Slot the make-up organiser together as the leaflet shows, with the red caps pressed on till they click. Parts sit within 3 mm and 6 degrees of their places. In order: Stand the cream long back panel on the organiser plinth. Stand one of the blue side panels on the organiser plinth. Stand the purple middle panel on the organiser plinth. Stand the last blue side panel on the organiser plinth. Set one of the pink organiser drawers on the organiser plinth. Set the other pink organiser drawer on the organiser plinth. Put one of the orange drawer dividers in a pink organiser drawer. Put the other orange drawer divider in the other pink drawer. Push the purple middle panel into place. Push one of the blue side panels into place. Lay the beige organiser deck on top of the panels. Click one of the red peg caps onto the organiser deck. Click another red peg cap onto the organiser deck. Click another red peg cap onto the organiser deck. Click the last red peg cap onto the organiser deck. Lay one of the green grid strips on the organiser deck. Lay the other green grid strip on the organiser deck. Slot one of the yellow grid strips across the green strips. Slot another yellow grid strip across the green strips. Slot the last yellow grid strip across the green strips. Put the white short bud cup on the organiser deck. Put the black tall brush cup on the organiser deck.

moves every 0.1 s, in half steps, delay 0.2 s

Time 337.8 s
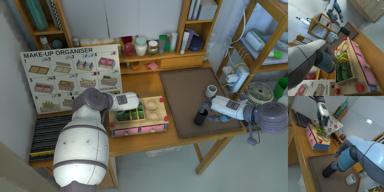C553 R573679363478592533425462554012t521535653i523581655m509555593e709604372 L491683370504590544406519470000t521451652i525433654m509444579e474632233

L500502500
hold
hold
L500502500
hold
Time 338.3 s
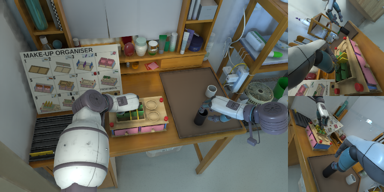C553 R573679363478592533425462554012t521535653i523581655m509555593e709604372 L491684370504589545406519471000t521451652i525433654m509444579e475632232

hold
L500504500
L500510500
L500512500
L500512500
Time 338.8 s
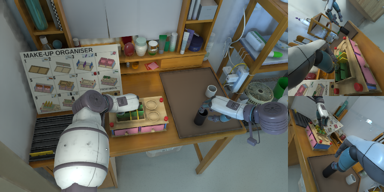C553 R573679363478592533425462554012t521535653i523581655m509555593e709604372 L491685370504589545406519471000t521452652i525433654m509444579e475633232

L500512500
L500510500t503491497i502511496
Lt501497499i500504499
L500502500t500501500i500499500
hold
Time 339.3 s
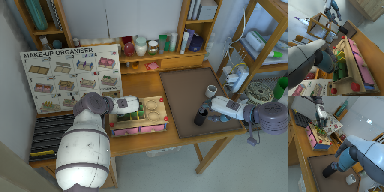C553 R573679363478592533425462554012t521535653i523581655m509555593e709604372 L491687370504589545406519471000t521452652i525433654m509444579e476634232

Lt500501500i500499500
L498498500t500501500
L498494500t500504500i499497500
L500478502t501504500
L496462499t501501500i500499499
L471460486500494500500t500503500i499496499m500500501
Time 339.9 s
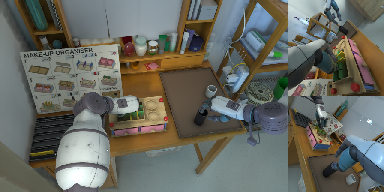C553 R573679363478592533425462554012t521535653i523581655m509555593e709604372 L491687370504589545406519471000t521455652i524430655m509444579e475633232

L445472472500484500500i499495500m500502505
L429488463500474500500t500503501m500501505
L427500461500466500500t500502501m500501509
L425508462500464502500m500499506e485472435
L425510463500462502500t500501500m500500504e484468440
